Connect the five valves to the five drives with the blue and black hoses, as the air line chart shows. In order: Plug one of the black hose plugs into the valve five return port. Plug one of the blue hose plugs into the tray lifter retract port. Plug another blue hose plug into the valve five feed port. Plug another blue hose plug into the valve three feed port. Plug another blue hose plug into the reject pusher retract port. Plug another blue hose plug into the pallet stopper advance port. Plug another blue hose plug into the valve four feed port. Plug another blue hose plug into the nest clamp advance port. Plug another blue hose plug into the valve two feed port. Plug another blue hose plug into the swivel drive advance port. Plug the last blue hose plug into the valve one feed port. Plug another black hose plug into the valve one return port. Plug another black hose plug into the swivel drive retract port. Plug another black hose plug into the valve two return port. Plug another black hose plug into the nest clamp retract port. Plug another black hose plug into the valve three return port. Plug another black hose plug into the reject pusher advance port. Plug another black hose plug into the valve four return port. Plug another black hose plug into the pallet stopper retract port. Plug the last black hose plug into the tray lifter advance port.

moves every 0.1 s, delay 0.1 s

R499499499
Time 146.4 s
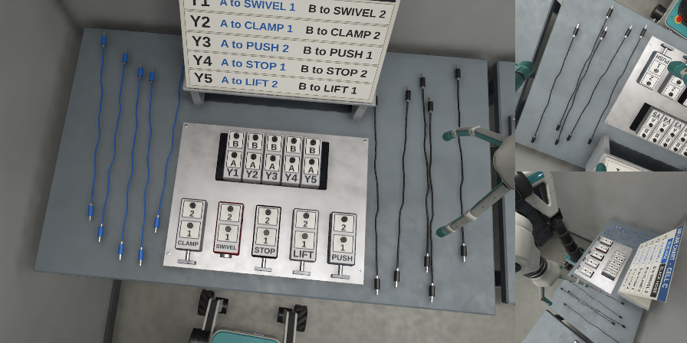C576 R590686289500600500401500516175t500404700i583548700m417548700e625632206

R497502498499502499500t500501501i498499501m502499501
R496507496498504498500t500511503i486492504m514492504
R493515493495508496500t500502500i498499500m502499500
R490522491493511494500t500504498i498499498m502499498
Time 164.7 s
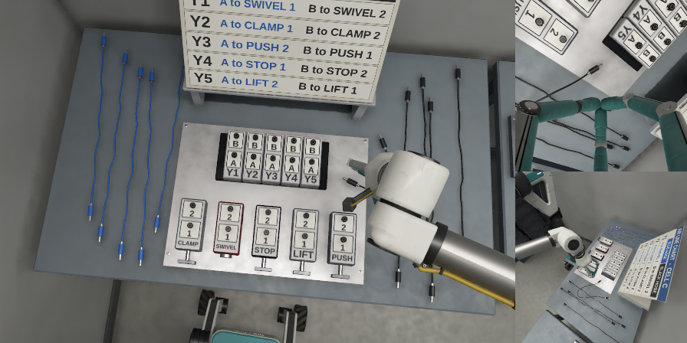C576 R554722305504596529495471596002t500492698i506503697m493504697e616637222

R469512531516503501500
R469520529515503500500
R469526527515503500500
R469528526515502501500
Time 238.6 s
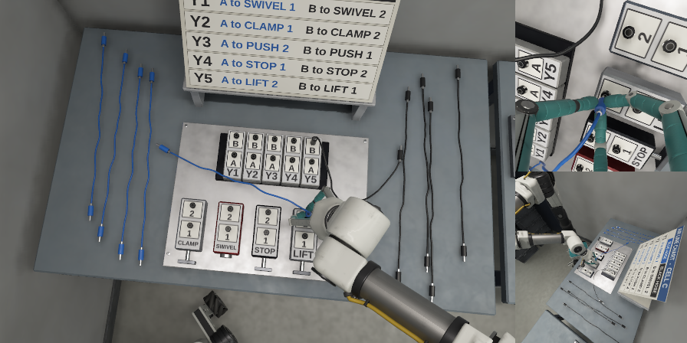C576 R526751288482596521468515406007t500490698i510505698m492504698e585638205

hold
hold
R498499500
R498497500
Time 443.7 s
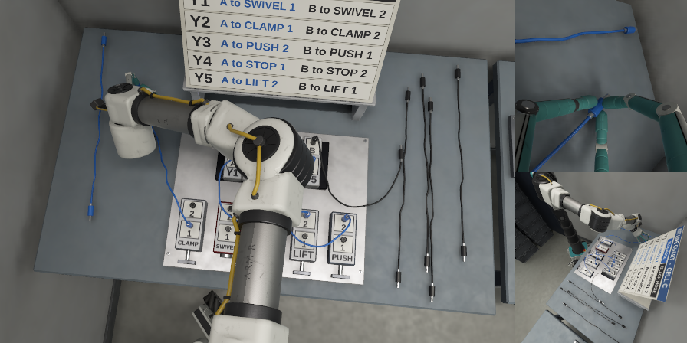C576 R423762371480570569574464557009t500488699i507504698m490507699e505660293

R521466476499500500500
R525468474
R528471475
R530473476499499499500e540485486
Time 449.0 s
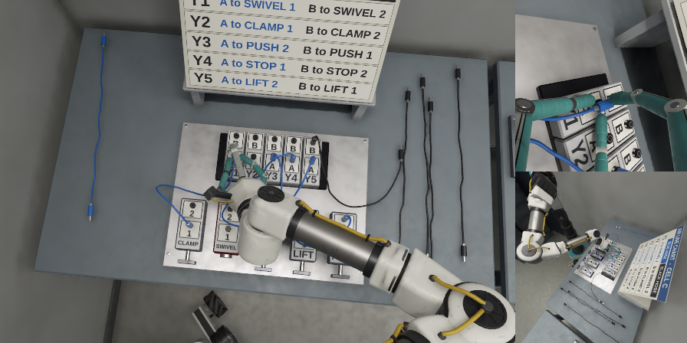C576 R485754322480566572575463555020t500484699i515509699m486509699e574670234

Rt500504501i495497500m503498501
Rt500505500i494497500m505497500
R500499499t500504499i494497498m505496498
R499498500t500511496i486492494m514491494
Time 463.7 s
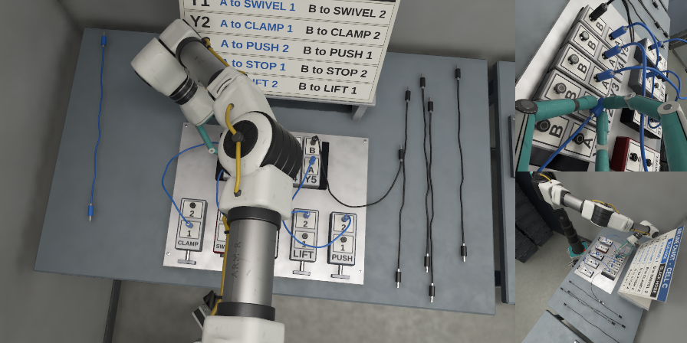C576 R495750324563566458480462410009t500488698i507504698m490507699e499656294

hold
hold
hold
R499501498501497500500
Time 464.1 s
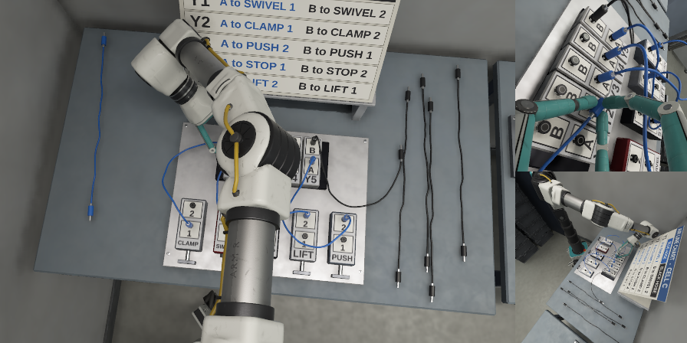C576 R495750324563565458480462410009t500488698i507504698m490507699e499656294

R498504497501495500500
R498507497501493500500
R498507497500494500500
R499505498500496500500
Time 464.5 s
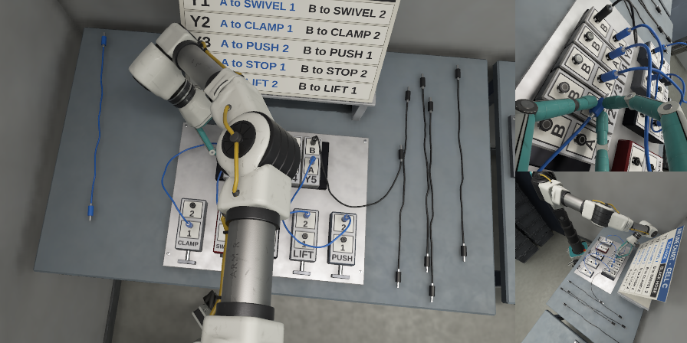C576 R495751324565566462484463409009t500488698i507504698m490507699e498656294

R500504498t500502500m502498499
R500504498t500501500m501499500
R501505498t500499500i501500500m499500500
R501504498t500498500m498500500
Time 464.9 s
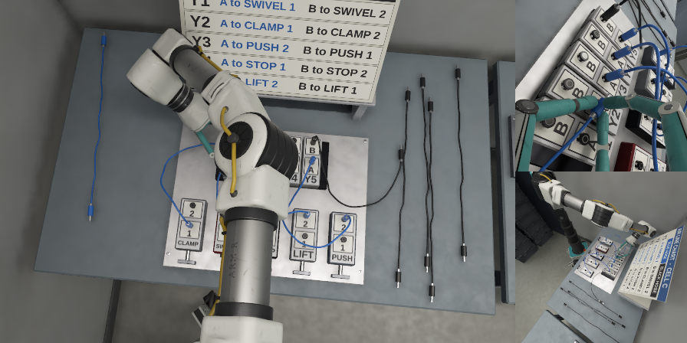C576 R494753324566566464487462408010t500488699i508505698m490508699e498657294

Rt500498500i500499500m498500500
hold
hold
Ri497498499
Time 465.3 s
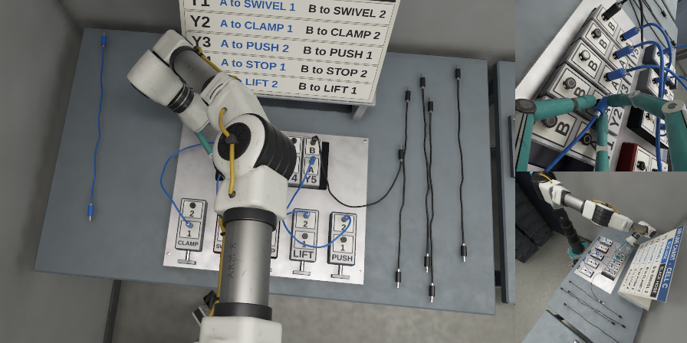C576 R494754324566566464487463408015t500486699i512507698m488508699e497658294

Ri496497499
hold
Ri495497499
Rt500499501i502501501m498499501
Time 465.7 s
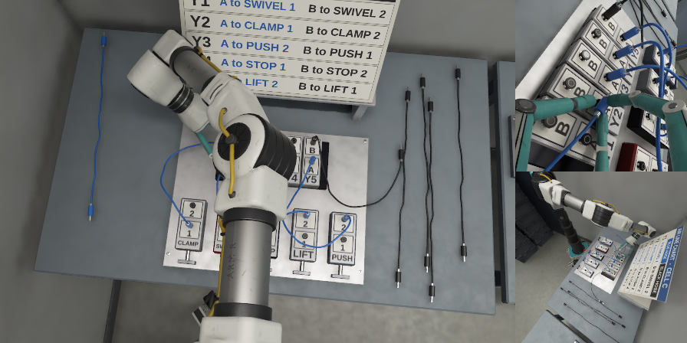C576 R494754324566566464487463408016t500486699i512507698m488508699e497658294

Rt500503499i497498499m504496498
Rt500505498i493496498m508495497
hold
Rt500503499i492495498m506497498
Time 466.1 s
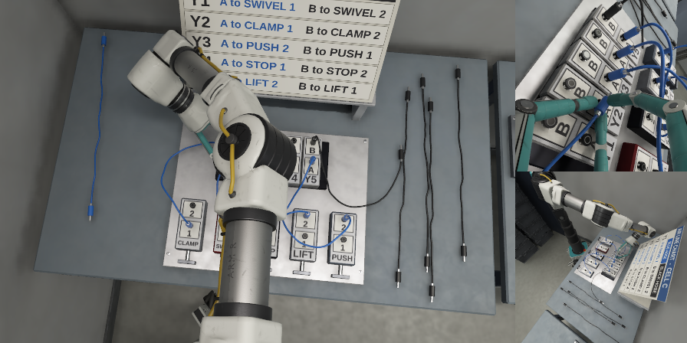C576 R495754324566566464487463408011t500489698i513507698m491505698e497658294

Rt500504499i490495497m506497498
Rt500505499i489494497m507496498
R500499498t500505499i487493496m508495497
R500498498t500506498i485492495m510494496
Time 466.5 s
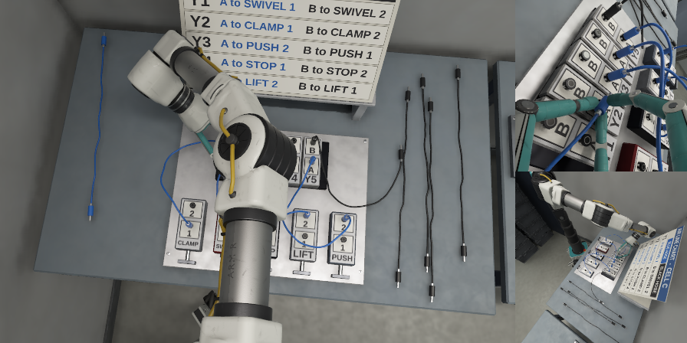C576 R495754324566566464487463408010t500490698i513507698m492505698e498658294

R500497498t500507497i484491494m511494495
R500495499t500508497i483491494m512493495
R500491499t500509496i483491493m514493494
R500489499t500505498i488494495m509496496
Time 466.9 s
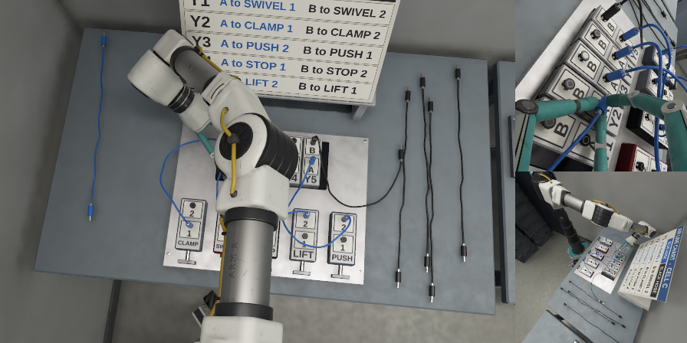C576 R495753324566566464487463408008t500490697i511506698m492504697e498657294

Ri490494496
hold
hold
hold
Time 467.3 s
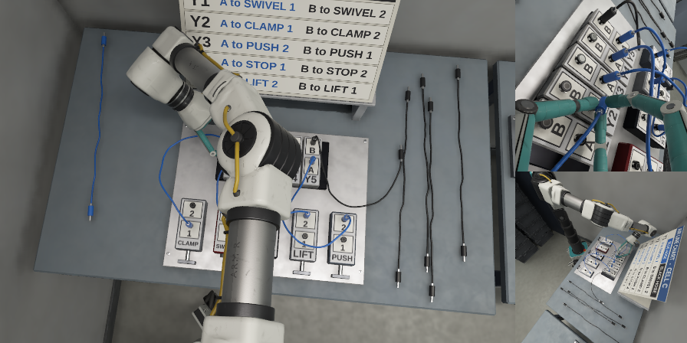C576 R495751324566566464487463408008t500490697i510506698m492504697e499656294

hold
hold
hold
hold
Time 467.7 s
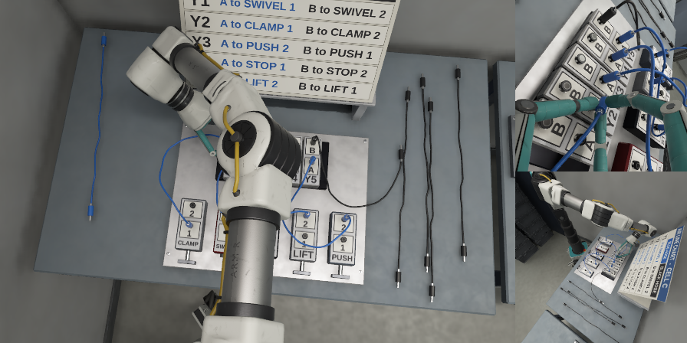C576 R495751324566566464487463408008t500490697i510506698m492504697e499656294

R500496498502500503500
R501494498504501506500
R502490498506502510500
R503488497508503513500i491493496m510497497
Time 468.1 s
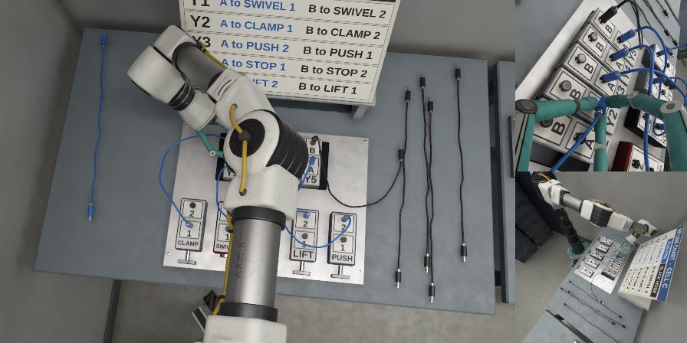C576 R495751324563569465488464407008t500490697i510506698m492504697e502654294

R503487497509504514500
R503487496510504515500
R503487497510505515500t500507499i488494496m510495497
R503487497510505516500t500508498i487493495m511494496
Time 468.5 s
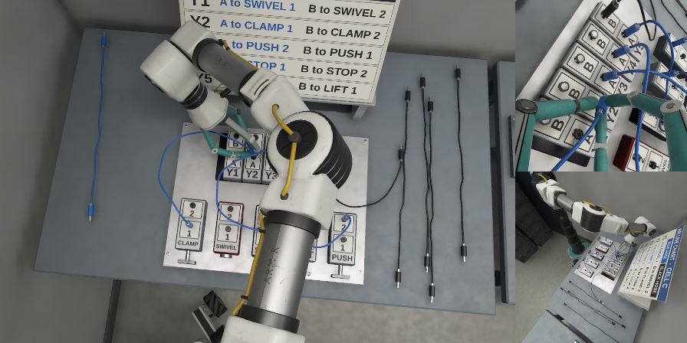C576 R495748324549582471490473404008t500490697i511505698m492504697e516649291

R504489496510504516500t500507498i488494496m510495496
R504491496510504516500t500508498i487493496m511495496
R504492495510504516500
R504493496509504516500m511494496
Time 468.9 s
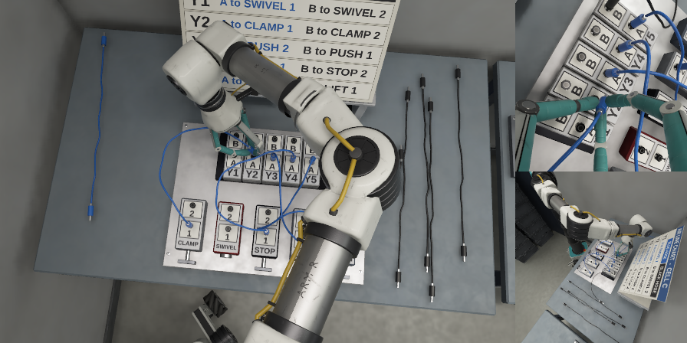C576 R495746324532593480489482402007t500491698i510506699m492504698e533646284

R505494495509504515500t500508497i487492495m512494496
R506494495510504515500t500509497
R506495495510504515500i486492494
R506495495510504516500
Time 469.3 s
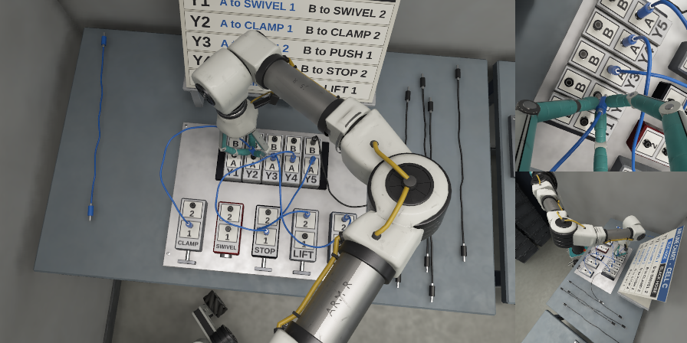C576 R495744323514598490487491401007t500491698i510506699m492504698e547646275

R506496495510504516500
R505497495510504516500
R504499496509504514500
R503501496508503513500
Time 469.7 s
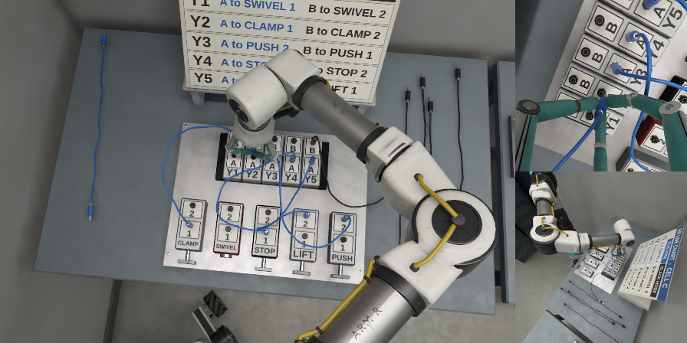C576 R496744323495600501483500401007t500491698i510506699m492504698e560647263

R503503497506503510500
R502503497505502508500
hold
hold
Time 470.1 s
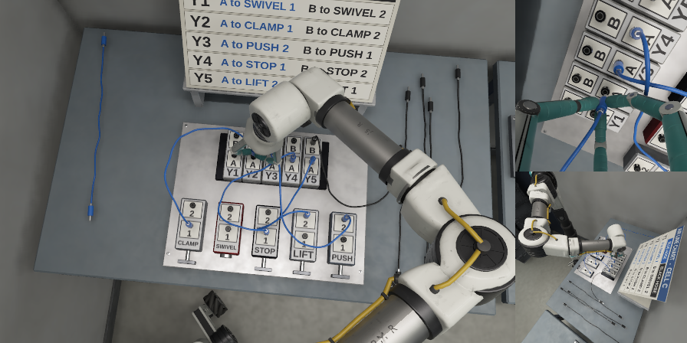C576 R496745323484598508480505402007t500491698i510507699m492504698e566648255

R499499498501500501500
hold
hold
hold
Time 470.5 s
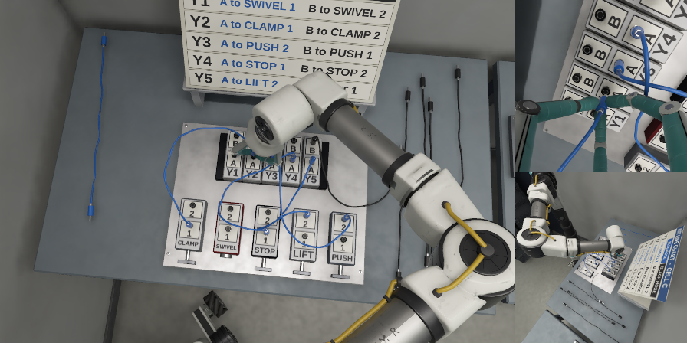C576 R496745323483598510479506402007t500491698i510507699m492504698e567648254

hold
hold
hold
R501500499501500500500
R501502499501500501500
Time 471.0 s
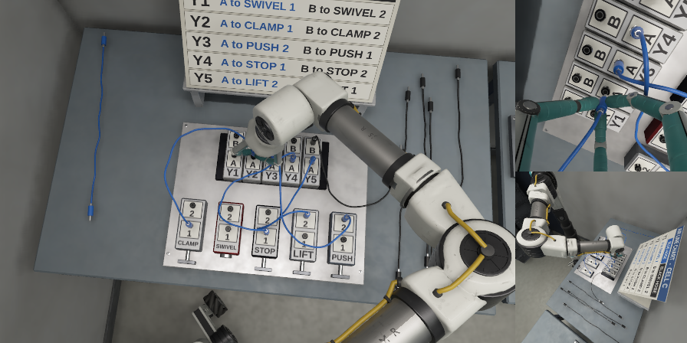C576 R496745323483598510479506402007t500491698i510507699m492504698e568648254

R502504499502500501500
R502504499502500502500
R501503498
hold
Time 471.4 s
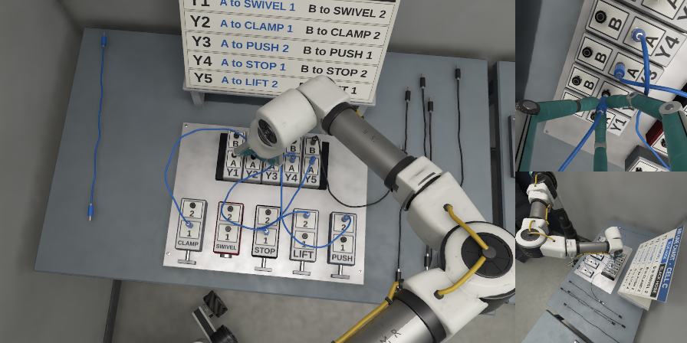C576 R497747323481598511479507402007t500491698i510507699m492504698e568648253

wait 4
R499499499
R499500499
R498501499
R498501498
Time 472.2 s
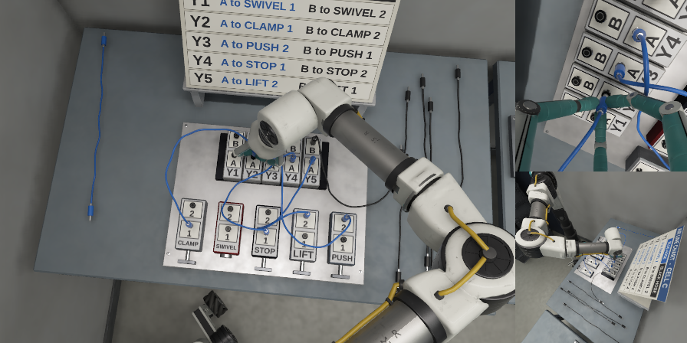C576 R497747324481597512479508402007t500491698i510507699m492504698e568648253

R498501498
R499501498
R499501498
hold
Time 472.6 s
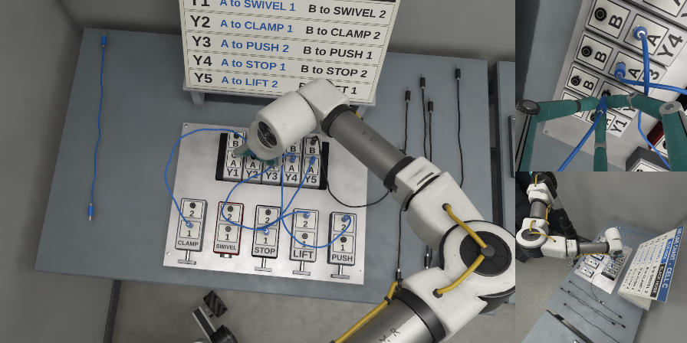C576 R496748323481597512479508402007t500491698i510507699m492504698e568648253

R500501498
R500501499
R500501499
R499501499
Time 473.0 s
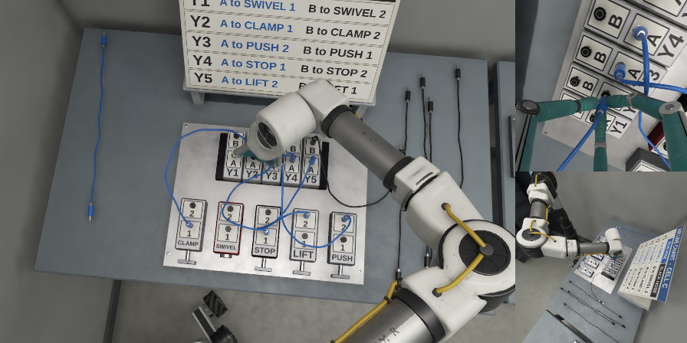C576 R496749324481597512479508402007t500491698i510507699m492504698e568648253

hold
Rt500509497i486491494m514493495
Rt500511496i484490493m516492494
Rt500513495i482488492m518491492
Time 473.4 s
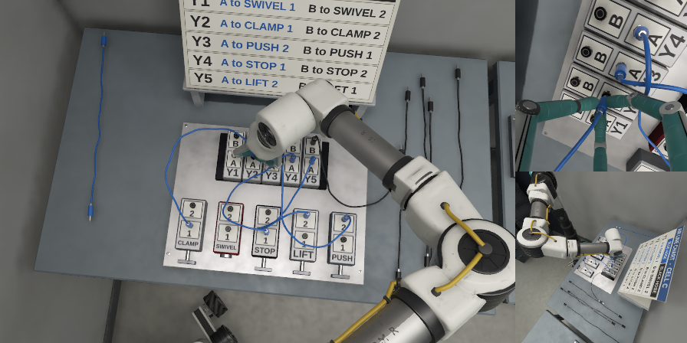C576 R496749324481597512479508402007t500491698i510507699m492503698e567648254

Rt500514495i481488492m519491492
R500501498t500522491i470482485m528485485
R500503498t500528487i463478479m536481479
R500505498t500528487i462477478m537480479
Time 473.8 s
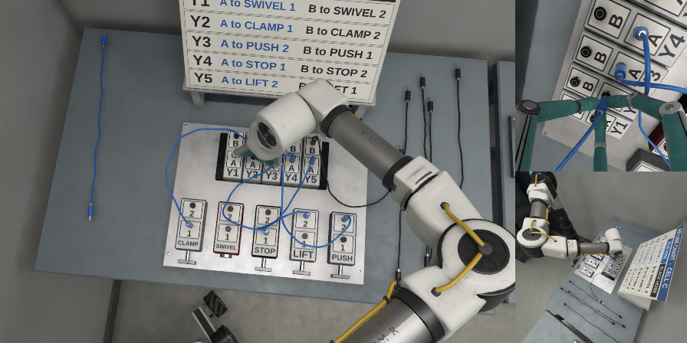C576 R496749324481597512479508402006t500492698i510507699m492503698e567648254

R499506499
R499507499
R499507499
R497507498
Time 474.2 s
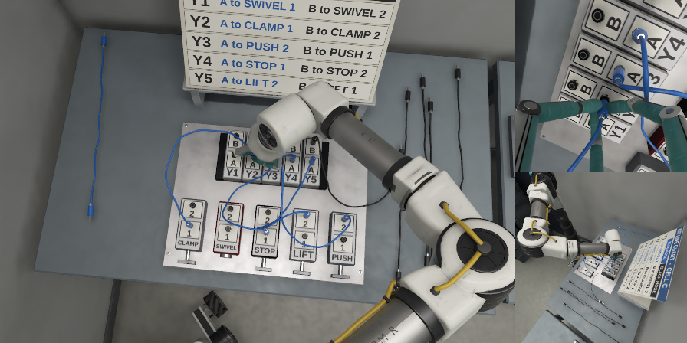C576 R497751323481598511479507402003t500495696i503511697m493495696e567648254

R495507499i471472481
R495507499
hold
Ri482472485
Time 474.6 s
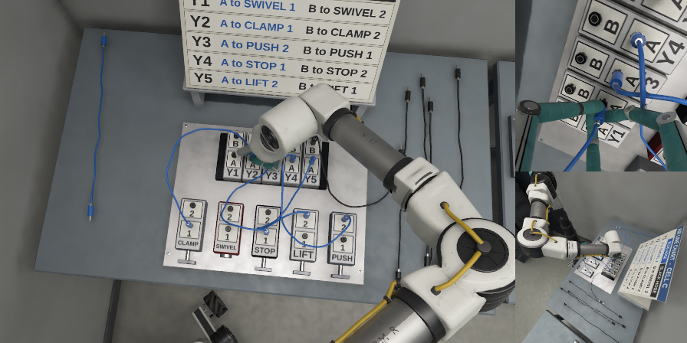C576 R498753323481598512479508403007t500498694i490512693m493490696e567648254

hold
Rt500522491i492476490m536495481
hold
hold
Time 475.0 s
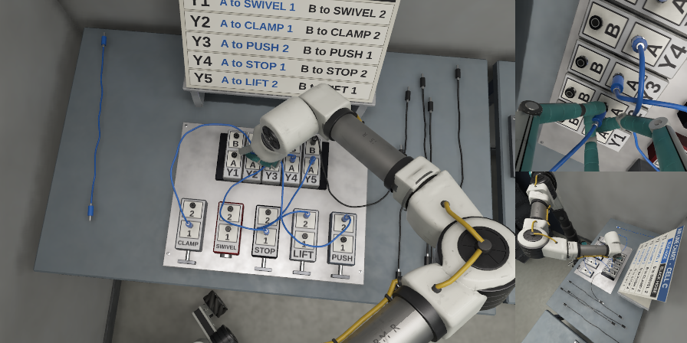C576 R498753324482598512479508403011t500500693i479507688m494487695e567648254

hold
Rt500521491m531500486
Ri496477492
hold
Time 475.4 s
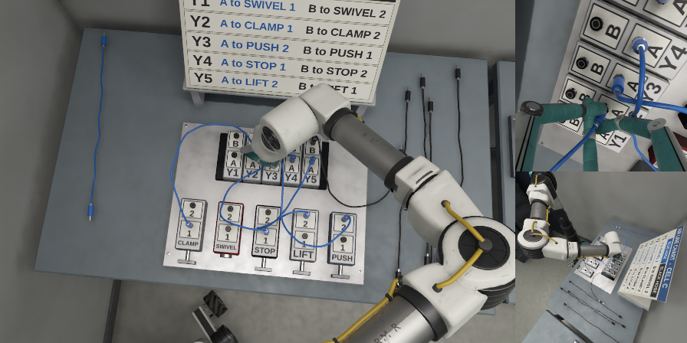C576 R498754324482598513479509403015t500501693i476507687m500483692e567648254

Rt500522491i496477492
R491499496
R491496496
R491494496
R490491496t500523491m532499485
R490489496
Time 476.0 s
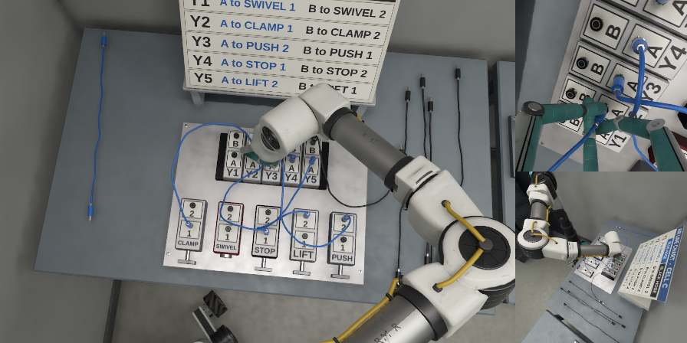C576 R499753324482598513479509403016t500501694i475506687m500483692e567648254

Rt500523490i495477492
Rt500525488m534498483
hold
R491493496
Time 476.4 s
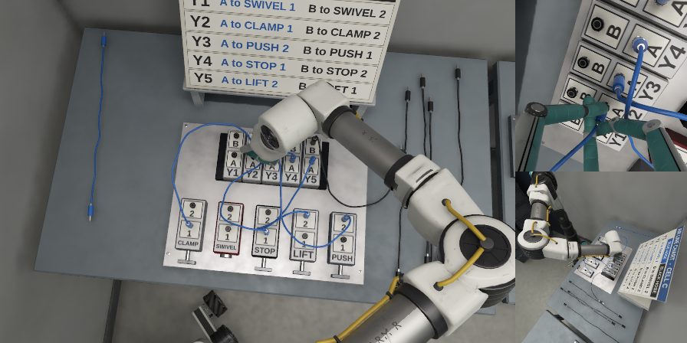C576 R498752324483598512479509403021t500503695i470500684m502482692e567648254

hold
Rt500524489i500482496m532498484
hold
Ri499487497
